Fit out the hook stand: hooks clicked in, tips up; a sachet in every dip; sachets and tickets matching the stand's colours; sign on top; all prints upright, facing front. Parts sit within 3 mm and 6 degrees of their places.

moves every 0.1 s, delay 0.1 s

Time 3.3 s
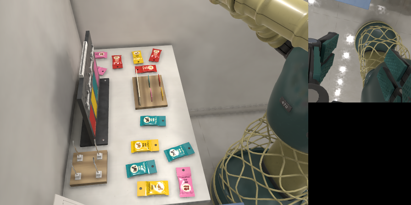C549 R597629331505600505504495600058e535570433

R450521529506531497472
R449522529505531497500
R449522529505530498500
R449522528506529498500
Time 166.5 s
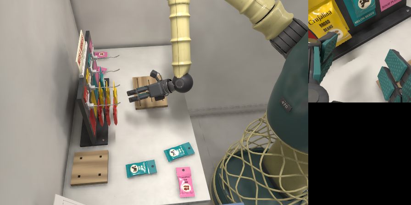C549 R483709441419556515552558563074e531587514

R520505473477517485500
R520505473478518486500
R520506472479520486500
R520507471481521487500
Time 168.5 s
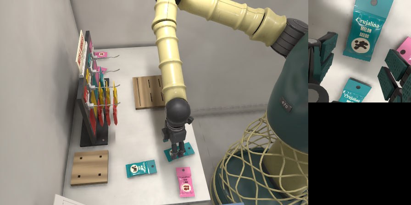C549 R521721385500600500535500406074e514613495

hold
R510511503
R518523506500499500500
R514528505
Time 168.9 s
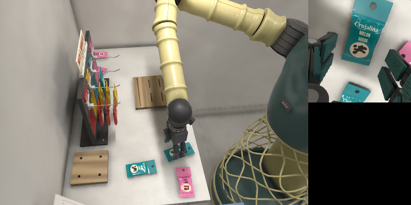C549 R525726386500600500535500406074e514616494

R505525501500499500471
R501516499
hold
hold
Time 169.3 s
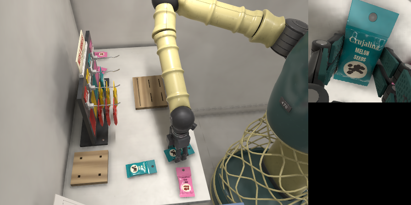C549 R526733387500600500536500407052e513619492

hold
hold
hold
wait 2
R498485502500499501500
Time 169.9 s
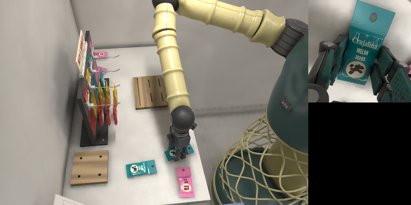C549 R526733387500600500536500407046e513619493

R495471506502495502500
R488472516506486505500e507479508
R481482525510477508500e507480506
R476489530512473509500e507480505
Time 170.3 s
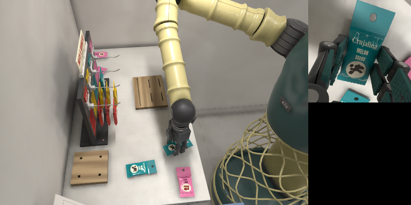C549 R521722394492599507554511416046e516610496

R475491531513472510500e507481505
R475492531513472510500
R476492530513473510500
R476492530514473510500
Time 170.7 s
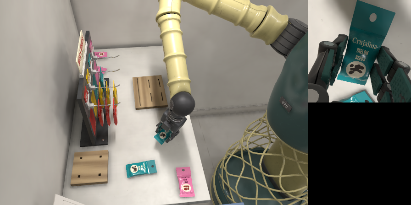C549 R510719407472594518579533449046e519602500

R476491530515473511500
R477491530516473511500
R478491530517474510500
R478491530518475510500e509485506
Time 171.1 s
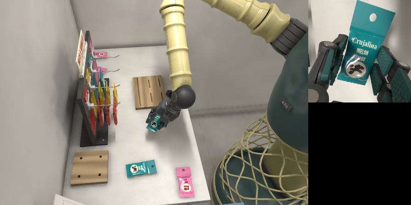C549 R500715420450584523585552493046e524594503

R479491529519476511500
R480490529520478512500
R481490528521479512500
R482490527522479513500
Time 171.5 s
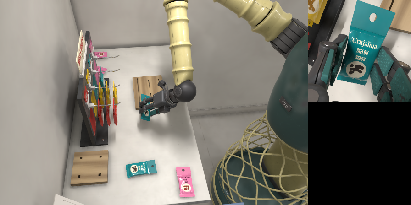C549 R490711433429567524570561537046e527587504

R483491527522480513500
R484490527523482513500
R485490526524483514500
R485490525524483515500e499492482
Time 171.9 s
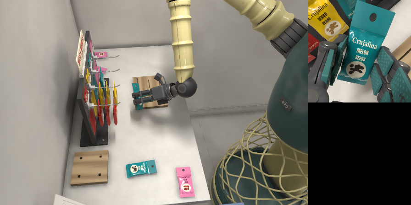C549 R483707445412543520542553574046e529581499

R485491525524483515500
R486491526524484515500
R486490525524484515500
R486490523523485515500
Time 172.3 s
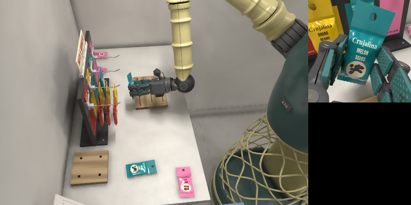C549 R477703455403521509515532594046e528578490

R487491523522486514500
R490493519518488511500
R493495513512491508500
R497497506506496504500
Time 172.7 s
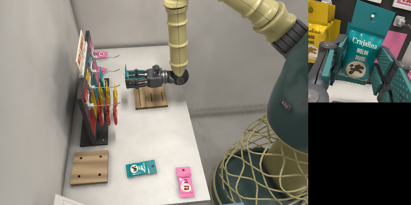C549 R472700464400502491491504600046e526579481

hold
hold
hold
R494501499
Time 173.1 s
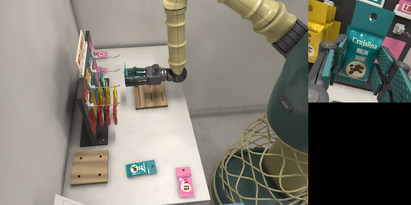C549 R472699465401501489489500599046e526579481

R488502499
R486503498501500499500
R487502498
R488503498500500500500
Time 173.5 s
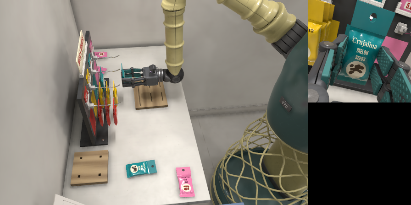C549 R466700464401501489489499599046e525580480

R488506499
R485506499
R484504498
R484500497
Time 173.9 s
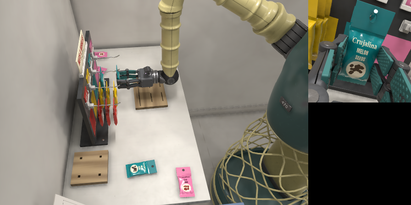C549 R460702464401501489489500599046e524582479

R484497497
R484499498
R485502499
R491503499
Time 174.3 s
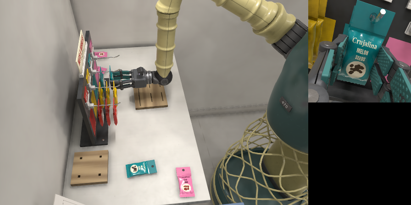C549 R452703463401501489489500599046e523583478

R498503499
hold
hold
R500500500
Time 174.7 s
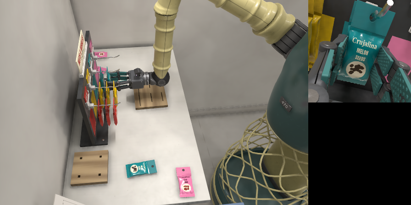C549 R451704463401501489489500599046e523584478

hold
R500500500500500500523
hold
hold
hold
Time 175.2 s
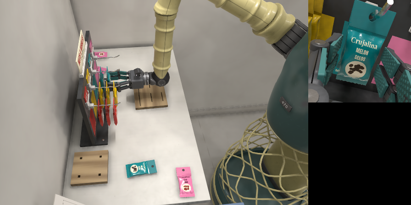C549 R451704463401501489489500599069e523584478

R503499500
R516499501
R531500500499501499504
R539503491492504494500
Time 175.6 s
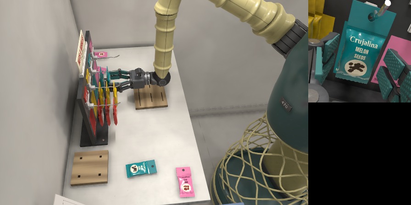C549 R456704463401502489489500599069e523583479

R540506479484508490500
R534507470479512486500
R526509466477513484500
R523509463476513484500
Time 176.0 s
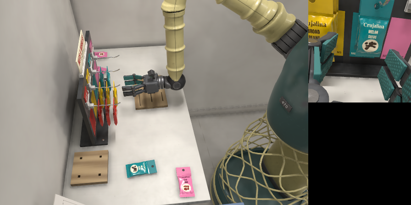C549 R472706454401517501505525597073e526581486

R522509463476513484500
R520508464476514484500
R517508464476515486500e498511516
R514508464477517487500e495515511
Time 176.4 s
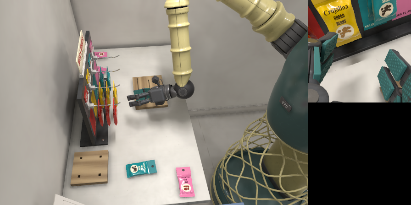C549 R482711436411544512538555574073e526584493

R511508465478519487500
R508506465479521488500
R506506466480522489500
R503505466480523490500
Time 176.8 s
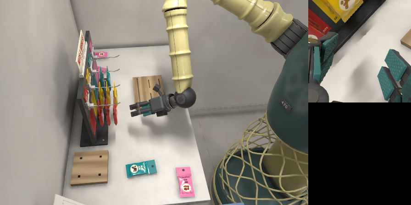C549 R486714421426564521567564537073e522590492

R501505468481524491500
R500505468483525491500
R499505468484525492500
R497505468484526492500
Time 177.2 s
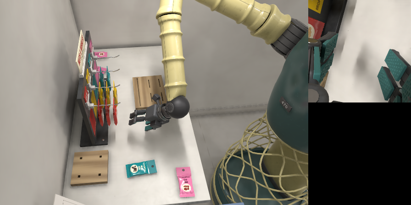C549 R486716407445579527580559492073e518598487

R496504469484526492500
R495504470485526492500e491522493
R495504470486527492500
R495504470486527492500
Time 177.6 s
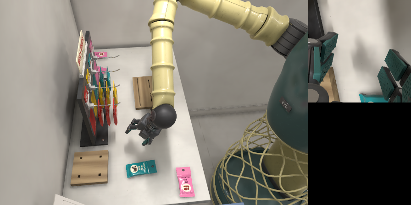C549 R484718393467591526574542447073e514607483

R494503470486527492500
R494503470486527492500
R494503470486527492500
R494504470486526492500
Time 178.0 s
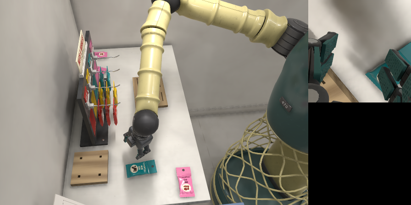C549 R482719381485597518552523418073e511615479

R495503471486525493500
R496503477489521495500
R497502484492514496500
R498501492495507498500
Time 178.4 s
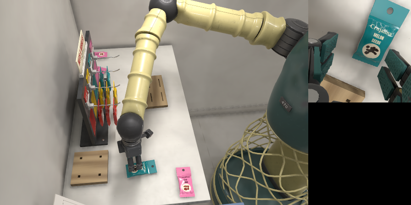C549 R480721370499600503522503402073e510622478

hold
hold
hold
R509504498e499505500
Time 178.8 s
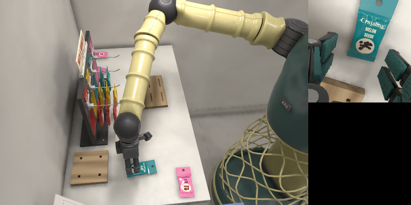C549 R480721369500600500518500402073e510622478

R517510497500499500500
R516518498
R510523498
R505522499
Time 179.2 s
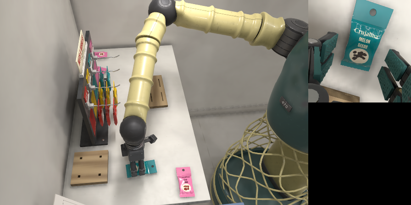C549 R485726368500600500519500402073e509626477

R501517500500499500471
R500508500
hold
hold
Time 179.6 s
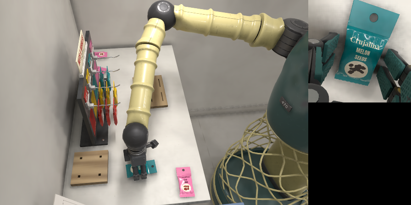C549 R486732368500600500520500402055e509628477

hold
hold
hold
hold
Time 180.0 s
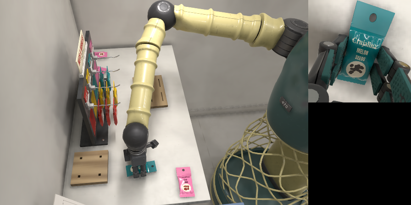C549 R486732368500600500520500402046e509628477

hold
R501484502501498501500
R501470508503495501500
R501471521508486502500
R501482534513477504500
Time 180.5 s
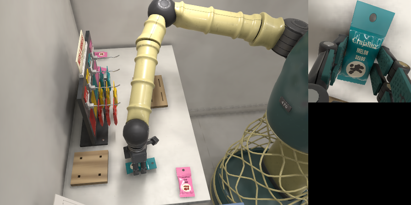C549 R486724371499600503526503404046e510621479

R500488539516472505500
R500490540517471505500
R501490540516472505500e506482509
R501491540516472505500
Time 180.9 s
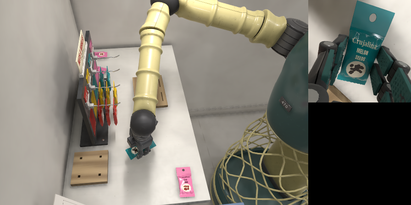C549 R487719390484596524564529429046e513612483

R500491541517472505500
R499490539518472505500
R499490538519472505500
R498491538519473506500
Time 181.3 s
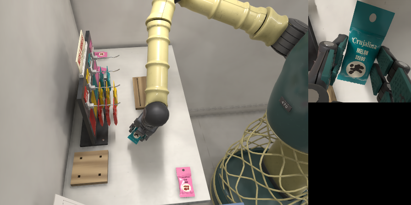C549 R486715405466587535582546465046e517602488

R497491538519474506500
R496491536520475507500e509481507
R495490535521476508500
R494490534522477508500
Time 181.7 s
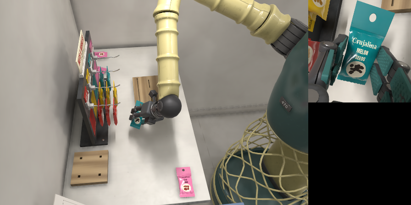C549 R484711423440569540579558519046e521593492

R493491533522477509500
R493491533522477510500
R492491532523478510500
R491491531523479511500
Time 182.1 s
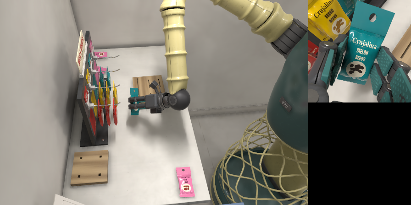C549 R481707438419546535557554562046e525585491

R490491530523479511500e505489491
R490491529523480512500
R491491529523480512500
R491491529523480512500
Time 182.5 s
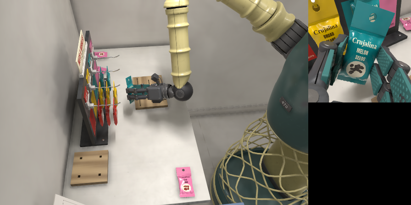C549 R476703451404521518525534591046e527580487

R491491528522481512500
R491493527521482511500
R492494522517485509500
R495495515512489507500
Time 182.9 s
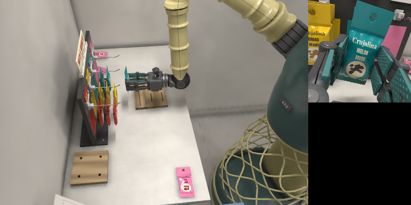C549 R472700462400504494494506600046e526578479

R498497507507495504500
R500499502
hold
hold
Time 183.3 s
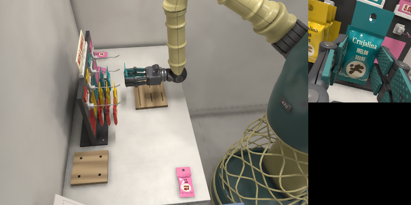C549 R472699464401501490490499599046e526579477

R494501500
R489502499500500499500
R487502499
R487502498
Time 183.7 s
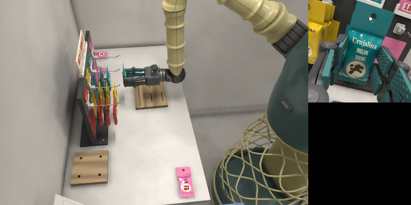C549 R468700464401501490490499599046e525579477

R487504498
R488506499
R486506499
R486505498
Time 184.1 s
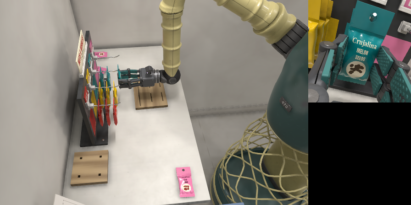C549 R463702464401501490490500599046e524581476

R491503498
R498503499
hold
hold
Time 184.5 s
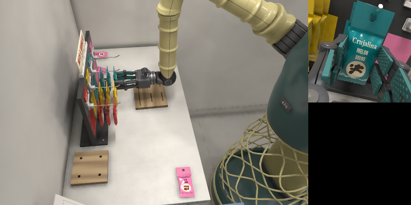C549 R459704463401501490490500599046e523583476

R500500500500500500524
hold
hold
hold
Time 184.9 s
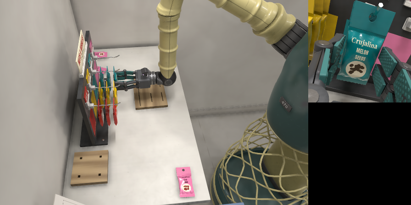C549 R459704463401501490490500599070e523583476

R503499500
R516500503501500499500
R527501508503500497504
R521502520511499490500
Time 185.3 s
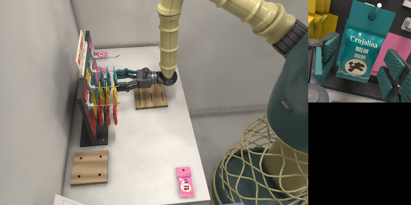C549 R464704465401503490490498599070e524582476

R507504531519499482500
R498505537523499478500
R494505538524499477500
R492505539524499477500
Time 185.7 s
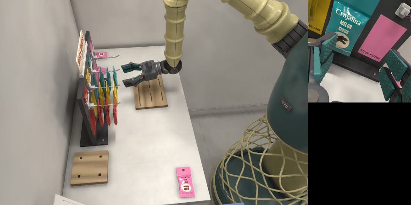C549 R467706478405531492484474595074e532568465

R493505539524500477500
R493504539524500477500
R492503539524499477500
R491503538524498477500
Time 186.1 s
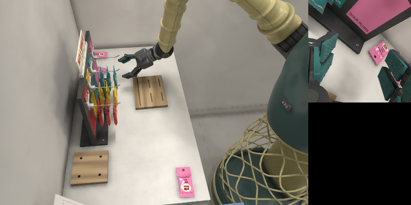C549 R463709497423564509466449579074e536563451

R491504537524496478500
R489504534524493479500
R487504532523490479500
R484504528521487480500
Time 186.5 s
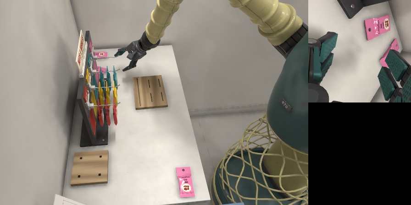C549 R459711511442577524444440558074e534567445

R483505526519483481500
R482505521517480482500
R481505516514478483500
R480504511511476484500e503496571
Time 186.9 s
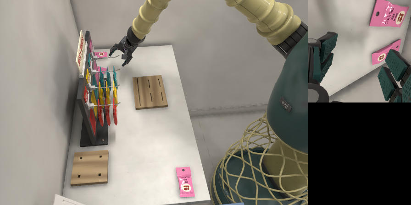C549 R452714521457584533417449522074e532568462

R479504508508474485500e506500577
R480505504505474487500e508506577
R479504500503473488500e508512575
R480503497501474488500e508518570
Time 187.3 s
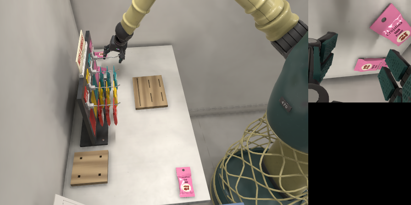C549 R441716523465590526407471477074e535570495

R482503496499475489500e509524567
R482504495498474489500
R480504495498473488500
R479504495498472488500
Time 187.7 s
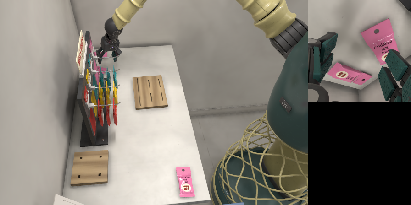C549 R433718521475596512419487442074e538584523

R479505495498471488500
R479504494498471488500
R480504495498471488500
R482504495498474489500
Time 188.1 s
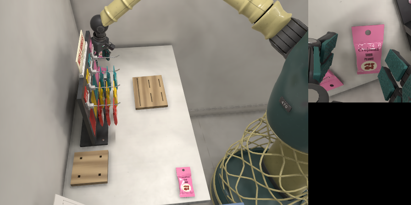C549 R424720519492600502450498413074e533603530

R486503496499480492500
R491501496499487495500
hold
hold
